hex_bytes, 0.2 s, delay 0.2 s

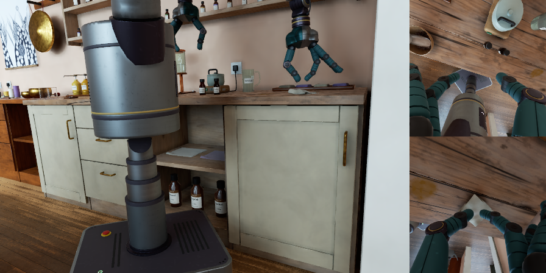R 484 9 1422, 4 100 -7, 98 -5 -19, 15, tips 0 -26 231, 37 163 207, 0 17 233, -37 158 212. L -86 -195 1712, 1 100 1, 98 -1 -19, 104, tips 0 68 232, 37 -160 210, 0 -65 234, -37 -164 207. Camera 992, -1 20 98, 100 5 0

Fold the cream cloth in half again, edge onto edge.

8147F88008398288DCE938008008008008008008008008008008008008008008008008008007BD800800800800800800800800800800800800
